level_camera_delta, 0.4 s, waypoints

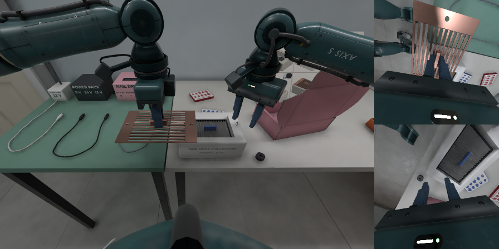R 156 264 317, 0 100 -1, -75 0 67, 40. L -71 245 287, 0 100 0, -1 0 100, 11. Base. Head 0 42. Camera 399, 0 67 74, 100 0 0

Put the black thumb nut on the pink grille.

R546503477500443500500 L593509551500500500489 B500500500 E500500
